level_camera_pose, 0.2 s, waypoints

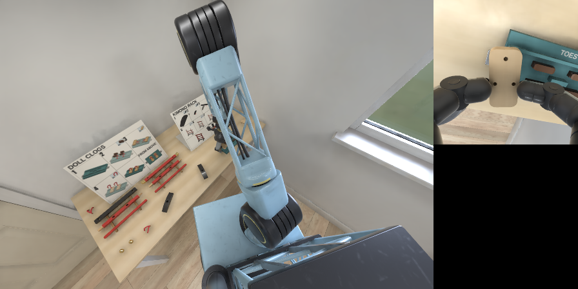R 38 836 601, 3 100 7, 45 -8 89, 26, tips 0 -27 158, 30 111 167, 0 22 160, -30 111 167. Base. Camera 906, 0 81 59, 100 0 0
R509709400503600507545492589026t500500500i500500500m500500500r500500500 B500500500

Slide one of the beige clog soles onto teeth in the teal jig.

R512710402505600507560491580011t500502499m500496499
